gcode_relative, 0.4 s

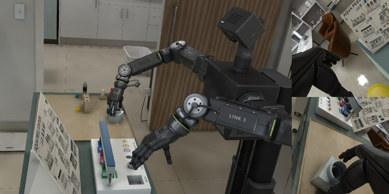R 421 -450 56, 0 0 -100, 55 83 0, 77, tips 12 -5 105, 20 84 106, 5 84 105, -8 34 55, -18 33 50. L 453 343 290, 0 0 -100, -100 0 0, 81, tips 13 10 103, 18 -89 104, 3 -90 105, -11 -90 102, -24 -88 86. Base. Camera 709 1143 836, -24 -89 -39, -97 21 11

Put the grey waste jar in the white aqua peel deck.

T1 G91 G1 X-0.2 Y0.2 Z-0.5 A0.0 B0.0 C0.0 S45.3
T1 M100 (thumb) 0.2 15.2 -0.8
T1 M100 (index) -0.1 -16.0 -0.9
T1 M100 (middle) 0.0 -15.6 0.0
